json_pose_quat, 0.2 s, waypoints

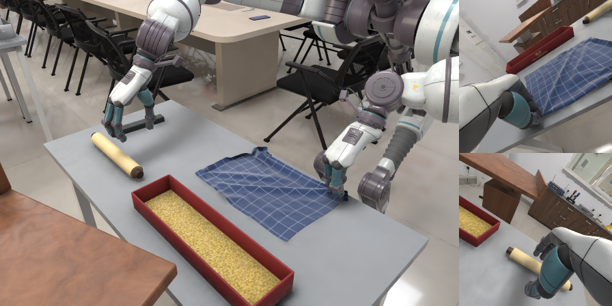R 942 -250 884, -1 0 -100, 100 2 -1, 68, tips 21 14 153, 30 102 155, 6 102 155. L 659 224 808, 0 0 -100, -100 -7 0, 0, tips 19 -49 154, 29 -63 155, 5 -60 154. Base. Camera 1302 581 1363, -54 -64 -55, -76 65 -2
{"right": {"position": [0.942, -0.250, 0.884], "rotation": [0.004, -0.701, -0.713, 0.002], "gripper": 0.068, "thumb": [0.021, 0.014, 0.153], "index": [0.030, 0.102, 0.155], "middle": [0.006, 0.102, 0.155]}, "left": {"position": [0.659, 0.224, 0.808], "rotation": [0.002, 0.730, -0.684, 0.001], "gripper": 0.000, "thumb": [0.019, -0.049, 0.154], "index": [0.029, -0.063, 0.155], "middle": [0.005, -0.060, 0.154]}, "base": [0.000, 0.000, 0.000]}

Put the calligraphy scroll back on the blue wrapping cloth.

{"right": {"position": [0.968, -0.275, 0.876], "rotation": [-0.002, -0.705, -0.710, 0.003], "index": [0.030, 0.101, 0.155]}, "left": {"position": [0.659, 0.224, 0.807], "thumb": [0.025, -0.081, 0.141], "index": [0.028, -0.042, 0.145], "middle": [0.007, -0.052, 0.150]}}
